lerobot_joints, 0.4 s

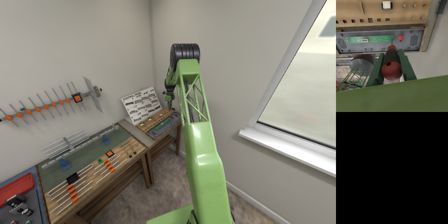R joints 8 43 87 0 50 -53, 944 -118 168, 0 -1 -100, 72 -70 1, 32. Torso joints 615. Base. Camera 25 170 760, 79 -23 -56, -28 -96 0
{"j1.pos": 7.5, "j2.pos": 43.4, "j3.pos": 86.6, "j4.pos": -0.5, "j5.pos": 49.8, "j6.pos": -53.0, "grip.pos": 31, "t1.pos": 614.8, "forward.pos": 0.0, "left.pos": 0.0, "turn_left.pos": 0.0}

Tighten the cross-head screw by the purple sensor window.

{"j1.pos": 7.5, "j2.pos": 43.5, "j3.pos": 86.6, "j4.pos": -0.5, "j5.pos": 49.6, "j6.pos": -52.8, "grip.pos": 0, "t1.pos": 614.8, "forward.pos": 0.0, "left.pos": 0.0, "turn_left.pos": 0.0}
